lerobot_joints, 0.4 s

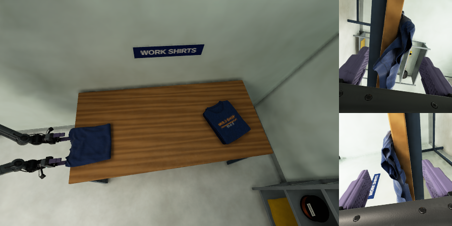R joints -18 -6 -23 67 26 39 -86, 412 -93 2, 100 -1 1, 1 0 -100, 87. L joints -18 -4 -24 68 26 38 -85, 414 98 2, 100 -1 0, 0 0 100, 86. Torso joints 528. Base. Camera 1056 -402 1271, 14 42 -89, 98 -16 8
{"right_j1.pos": -17.8, "right_j2.pos": -6.4, "right_j3.pos": -22.5, "right_j4.pos": 66.8, "right_j5.pos": 26.3, "right_j6.pos": 39.4, "right_j7.pos": -86.0, "right_grip.pos": 92, "left_j1.pos": -17.7, "left_j2.pos": -4.4, "left_j3.pos": -23.7, "left_j4.pos": 67.9, "left_j5.pos": 26.3, "left_j6.pos": 37.9, "left_j7.pos": -84.5, "left_grip.pos": 92, "t1.pos": 528.4, "forward.pos": 0.0, "left.pos": 0.0, "turn_left.pos": 0.0}

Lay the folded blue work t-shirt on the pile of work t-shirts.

{"right_j1.pos": -16.9, "right_j2.pos": -6.6, "right_j3.pos": -22.4, "right_j4.pos": 66.2, "right_j5.pos": 26.2, "right_j6.pos": 39.1, "right_j7.pos": -86.0, "right_grip.pos": 92, "left_j1.pos": -16.8, "left_j2.pos": -4.5, "left_j3.pos": -23.6, "left_j4.pos": 67.3, "left_j5.pos": 26.1, "left_j6.pos": 37.6, "left_j7.pos": -84.5, "left_grip.pos": 92, "t1.pos": 528.4, "forward.pos": 0.0, "left.pos": 0.0, "turn_left.pos": 0.0}
